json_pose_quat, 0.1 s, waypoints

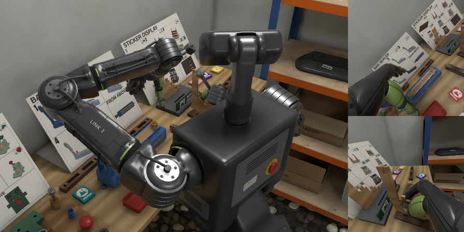R 451 -335 103, 69 7 -72, 15 -99 4, 1, tips 15 39 124, 23 55 125, 7 55 125, -10 43 56, -22 42 51. L 361 -4 304, 0 0 -100, -100 0 0, 96, tips 15 12 123, 21 -106 124, 4 -106 125, -13 -107 122, -28 -104 102. Base. Camera -399 578 946, 59 -53 -60, -67 -74 0
{"right": {"position": [0.451, -0.335, 0.103], "rotation": [0.010, -0.925, -0.075, -0.371], "gripper": 0.001, "thumb": [0.015, 0.039, 0.124], "index": [0.023, 0.055, 0.125], "middle": [0.007, 0.055, 0.125], "ring": [-0.010, 0.043, 0.056], "little": [-0.022, 0.042, 0.051]}, "left": {"position": [0.361, -0.004, 0.304], "rotation": [0.000, 0.707, -0.707, -0.002], "gripper": 0.096, "thumb": [0.015, 0.012, 0.123], "index": [0.021, -0.106, 0.124], "middle": [0.004, -0.106, 0.125], "ring": [-0.013, -0.107, 0.122], "little": [-0.028, -0.104, 0.102]}, "base": [0.000, 0.000, 0.000]}

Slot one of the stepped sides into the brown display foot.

{"right": {"position": [0.451, -0.334, 0.101], "rotation": [0.010, -0.926, -0.075, -0.371], "gripper": 0.000, "thumb": [0.017, 0.056, 0.118], "index": [0.022, 0.047, 0.122], "middle": [0.005, 0.047, 0.121], "little": [-0.022, 0.042, 0.050]}, "left": {"rotation": [0.000, 0.707, -0.707, -0.001]}}
